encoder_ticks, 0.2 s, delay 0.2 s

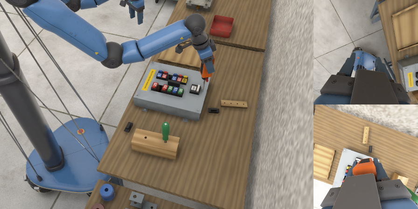R joints 13 33 82 0 -94 -3, 674 -352 274, 34 -8 -94, -18 -98 1, 46. L joints 0 20 86 0 -106 17, 554 216 167, 0 0 -100, 29 -96 0, 60. Torso joints 845. Base. Camera 150 -1089 1102, 23 59 -78, 93 -37 0
2195,2419,2986,2049,975,2018,46,2050,2273,3025,2048,847,2238,60,845,0,0,2048

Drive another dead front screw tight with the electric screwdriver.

2110,2504,2817,2047,1062,2029,36,2050,2272,3026,2048,847,2238,60,845,0,0,2048
